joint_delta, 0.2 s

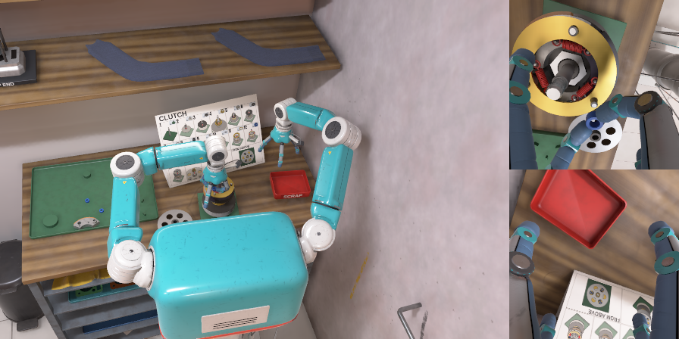R joints 122 53 -133 81 136 -64 -54, 539 -297 192, 0 1 -100, 19 98 1, 126, tips 0 -73 123, 72 0 123, 0 72 123, -72 0 123. L joints 94 21 -69 90 -87 94 -34, 399 -25 172, -1 0 -100, -53 -85 0, 11, tips 0 12 111, 76 0 121, 0 -12 111, -79 0 121. Torso joints 412. Base. Camera -672 176 1555, 63 -20 -75, -21 -97 9

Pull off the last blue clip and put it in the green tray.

R500500500501500500500500i500500500r500500500 L511513511502513513497489t500486488i498500501m500522481r499500499 B500500500
